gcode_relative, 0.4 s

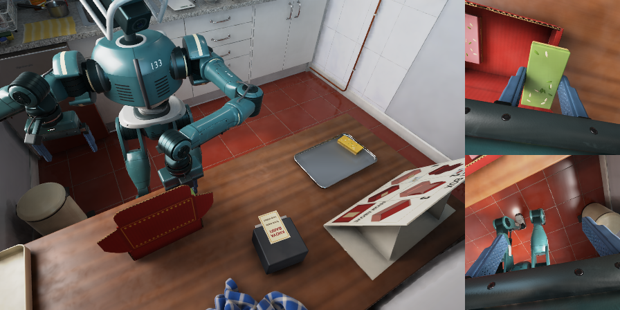R 348 -228 1081, 0 0 -100, 0 -100 0, 110. L 511 55 972, 0 0 -100, -19 98 0, 46. Base. Camera 969 46 1637, -63 21 -75, 31 95 1

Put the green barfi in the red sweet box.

T2 G91 G1 X14.2 Y-67.4 Z-13.3 A0.0 B-0.1 C-0.7 S42.5
